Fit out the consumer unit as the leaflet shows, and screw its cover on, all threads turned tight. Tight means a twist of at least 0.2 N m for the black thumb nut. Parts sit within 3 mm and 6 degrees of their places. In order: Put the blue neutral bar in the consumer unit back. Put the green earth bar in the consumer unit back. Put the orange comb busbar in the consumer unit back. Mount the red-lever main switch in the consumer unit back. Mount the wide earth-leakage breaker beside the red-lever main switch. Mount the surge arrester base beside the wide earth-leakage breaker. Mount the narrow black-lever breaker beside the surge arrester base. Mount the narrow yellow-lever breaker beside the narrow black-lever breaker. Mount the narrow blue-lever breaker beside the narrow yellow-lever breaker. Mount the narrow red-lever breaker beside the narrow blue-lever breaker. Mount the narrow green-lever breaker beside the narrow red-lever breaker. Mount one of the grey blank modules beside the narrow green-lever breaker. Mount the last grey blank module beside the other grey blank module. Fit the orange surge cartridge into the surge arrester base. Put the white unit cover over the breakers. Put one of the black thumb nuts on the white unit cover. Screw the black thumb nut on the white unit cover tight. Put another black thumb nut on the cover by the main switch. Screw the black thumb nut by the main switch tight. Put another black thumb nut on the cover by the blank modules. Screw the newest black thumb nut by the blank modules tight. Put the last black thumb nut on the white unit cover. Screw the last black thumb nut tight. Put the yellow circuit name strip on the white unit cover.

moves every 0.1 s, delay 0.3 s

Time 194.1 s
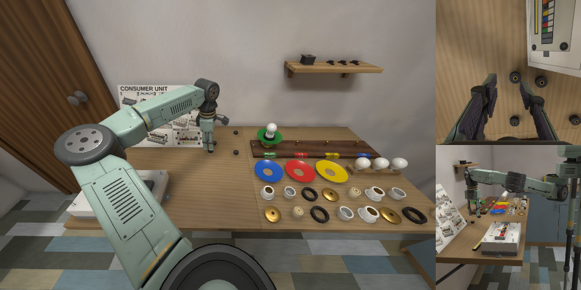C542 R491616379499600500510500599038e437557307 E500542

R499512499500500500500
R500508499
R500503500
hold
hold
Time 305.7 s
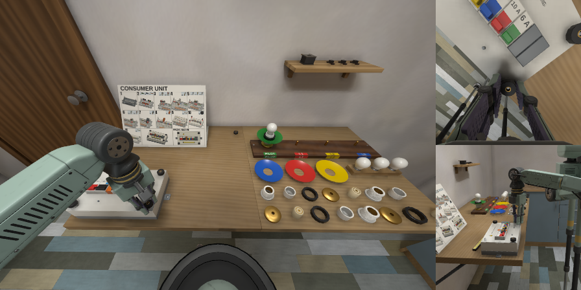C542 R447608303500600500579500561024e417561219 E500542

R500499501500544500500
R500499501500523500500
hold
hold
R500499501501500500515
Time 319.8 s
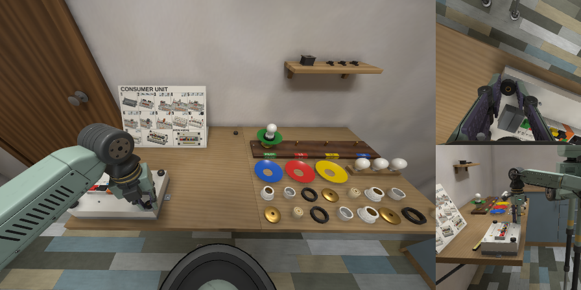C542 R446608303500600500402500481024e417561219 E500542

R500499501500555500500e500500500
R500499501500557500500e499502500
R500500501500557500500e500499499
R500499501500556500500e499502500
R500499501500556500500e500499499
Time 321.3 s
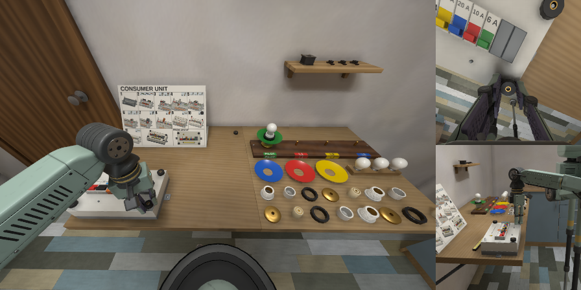C542 R447608303500600500599500514024e417563219 E500542

R500500500500502500500
hold
R500500500500500500515
R500500500500500500510
hold
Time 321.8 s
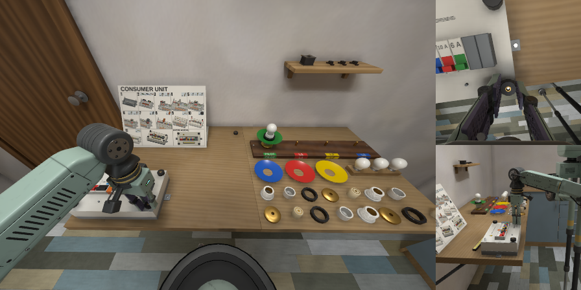C542 R447608303500600500599500484024e415568221 E500542

hold
R500500500500497500500
R500500500500478500500e504487496
R500500500500458500500
R500499500500448500500
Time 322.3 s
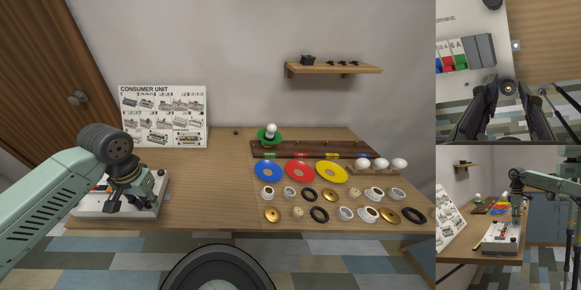C542 R447608303500600500599500485034e415568221 E500542

R500499500500447500500e508475493
R500500500500447500500
R500500500500447500500
R500500500500447500500e511474493
R500500500501446500500e506487496
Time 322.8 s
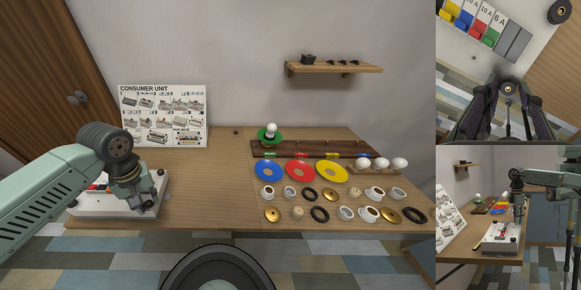C542 R447608304500600500574500567034e419554218 E500542

R500499499501447500500e502497497
R499500500501447499500e499503499
R499500500500446500500e501498499
R500500500500446500500e500500500
R500500500500446500500e499503501
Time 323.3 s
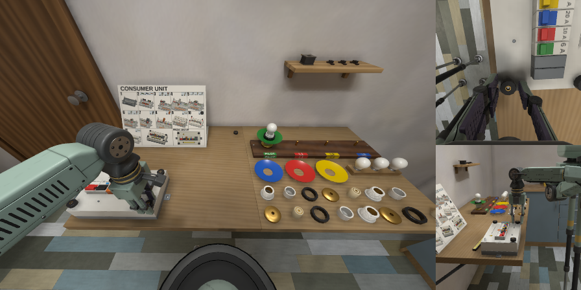C542 R446608303500600501477499597034e422549216 E500542

R500500500500446500500e500500500
R500500500500446500500e500499501
R500499500500447500500e501497500
R500500500500447500500e498503501
R500500500500447500500e501498500
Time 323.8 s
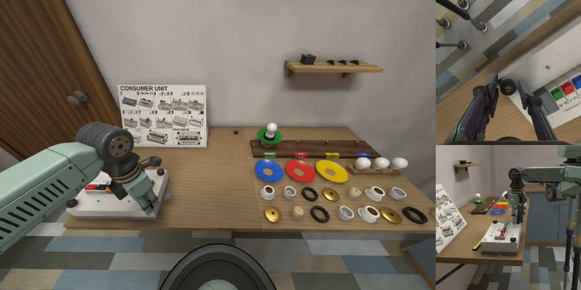C542 R446607303499600500409499542034e422548216 E500542

R500500500500448500500e500500500
R500500499500447500500e500499500
R500500500500447500500e499502500
R500500500500447500500e501497500
R500500500500446500500e500500500
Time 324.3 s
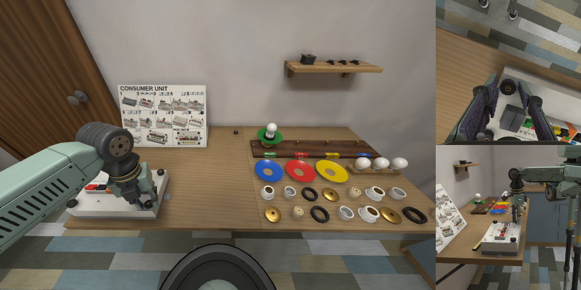C542 R447608303500600500414500449034e422548216 E500542

R500500500500451500500e500500500
R500500500500469500500e499502501
R500500500500488500500
hold
R500500500500500500466
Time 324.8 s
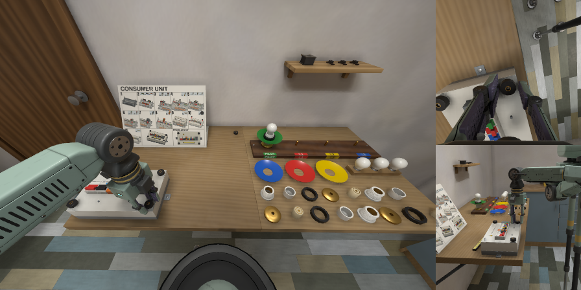C542 R447608303500600499482499402034e422548216 E500542

hold
R500500500
hold
hold
hold
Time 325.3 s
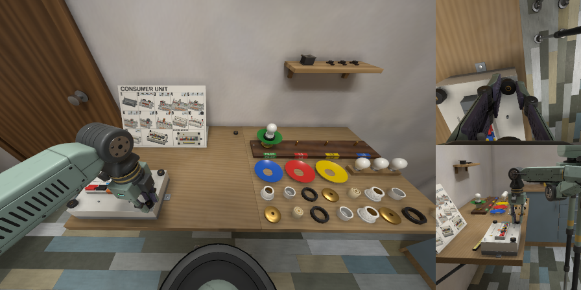C542 R447608303500600500484500401024e422548216 E500542

R500500500500504500500
R500500500500521500500
R500500500500540500500
R500500500500550500500
R500500500500552500500
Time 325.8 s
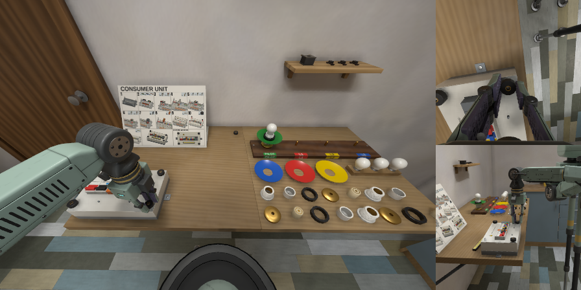C542 R447608303500600500472500404024e421550217 E500542

R500500500500552500500
R500500500500552500500e497510503
R500500500500551500500e499505501
R500500500500552500500e501498498
R500500500500553500500e500502500
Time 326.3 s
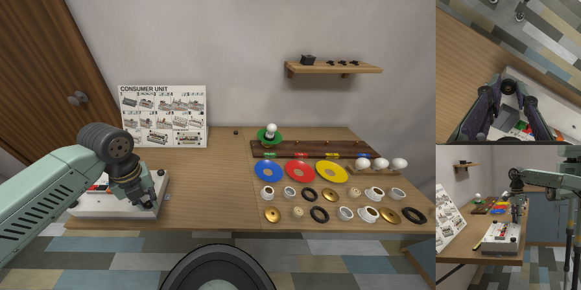C542 R447608303499600500404499473024e417560219 E500542

R500500500500552500500e500500500
R500500500500551500500e499502500
R500500500500553500500e501498499
R500500500500553500500e500500500
R500501500500550500500e498507501
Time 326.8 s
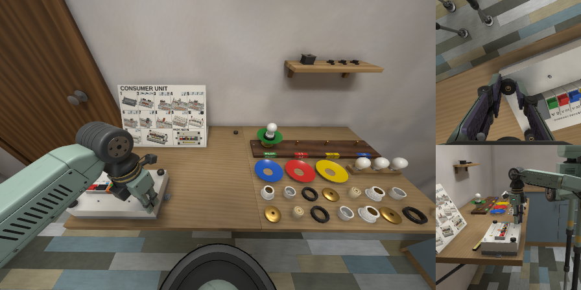C542 R446608303500600500422499563024e417561219 E500542

R500501500500543500500e500500500
R500501500500534500500e501497499
R500501500500522500500
R500501500500516500500
R500501500500511500500
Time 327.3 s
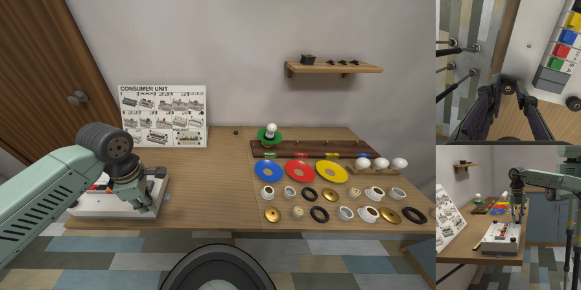C542 R447608304500600501487499599024e417561219 E500542

R500501500500507500500
R500501500500504500500
R500501500500503500500
hold
hold
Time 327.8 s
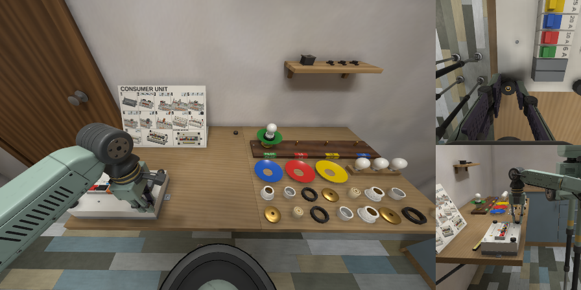C542 R447608304500600501501499600024e417563219 E500542

R500501500500512500500e501499500
R500501500500522500500e503492497
R500501500500521500500
R500500500500515500500
R500500500500510500500
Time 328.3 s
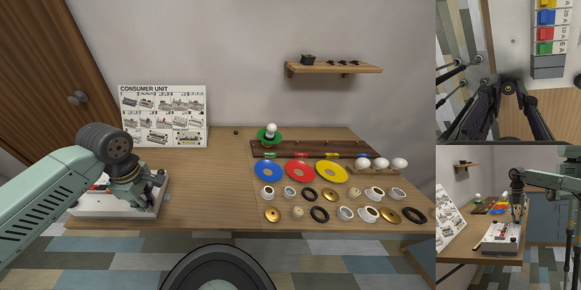C542 R447607304500600501517499598024e417561219 E500542

R499500500500506500500
R499500500500504500500
R499500500500503500500
hold
hold
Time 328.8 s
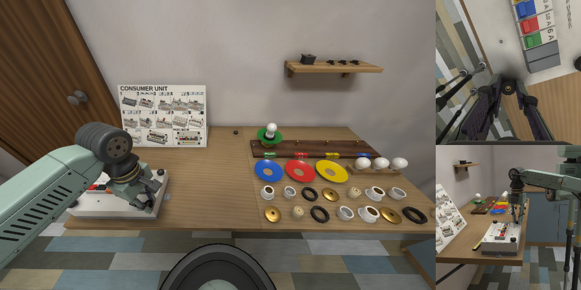C542 R447607303501600500534499594024e417562219 E500542

R500500500500512501500e499501500
R500500500500522501500e501497499
R500500500500522500500e503490497
R500500500500516500500
R500501500500510500500
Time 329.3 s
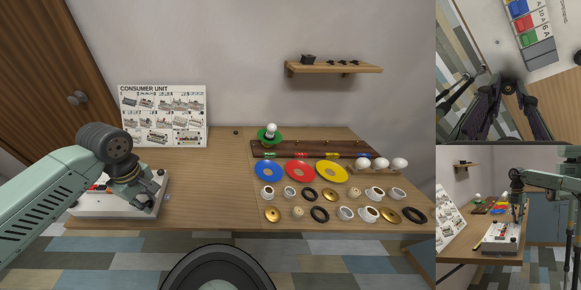C542 R447607303500600501552499586024e417562219 E500542

R500501500500506500500
R499501500500504500500
R499500500500503500500
hold
hold
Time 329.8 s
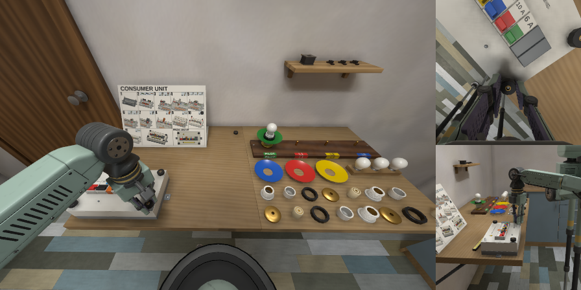C542 R447608303500600500562499578024e417561219 E500542

R499502500
R500504500
R499507500
R499508500
R499509500
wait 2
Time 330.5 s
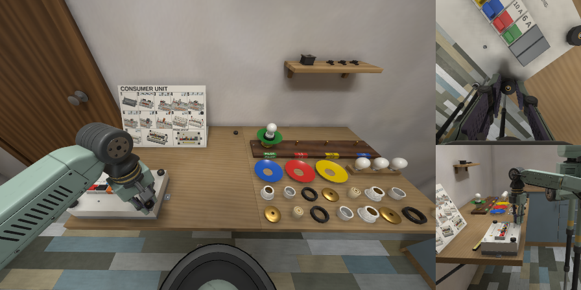C542 R447608304500600501563499577024e417562219 E500542

hold
R499504500
R499500500500500500514
R499499500500500500511
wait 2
R500498500
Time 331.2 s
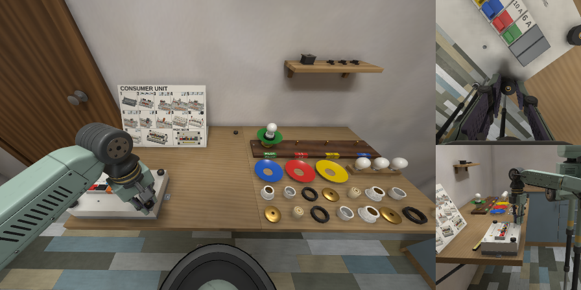C542 R447608303500600501564499577028e417562219 E500542

R500486501
R501475501e503484502
R501480500
hold
hold
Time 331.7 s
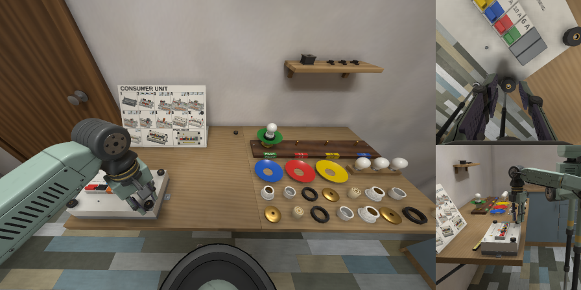C542 R447602304500600501563499577035e418559219 E500542

hold
R507497508500484500500
R514494516500468500505
R523493524500461500500
R528495528500461500500e500476537
